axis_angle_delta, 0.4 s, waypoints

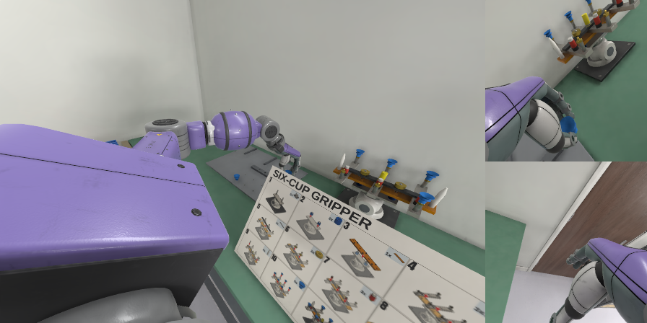R 380 -438 476, 0 0 -100, 98 -18 0, 96, tips 15 -12 123, 21 106 124, 4 106 125, -13 107 122. L 526 467 143, 1 -2 -100, -100 7 -1, 18, tips 15 -29 124, 24 -62 125, 7 -63 125, -10 -43 56. Base. Head 63 32. Camera 127 80 517, 39 76 -52, 89 -45 0

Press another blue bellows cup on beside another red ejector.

right position: 0.0 0.0 0.0; rotation: 0.93 -0.34 0.12 0.1; thumb: 0.0 0.0 0.0
left position: 8.8 -11.2 5.4; rotation: -0.68 0.39 -0.63 1.4; gripper: 0.4; thumb: 0.1 -1.8 -0.6; index: -0.2 0.9 -0.3; middle: 0.0 0.8 -0.3; ring: 0.0 0.0 0.0
base: 0.0 0.0 0.0
head: -0.1 0.0
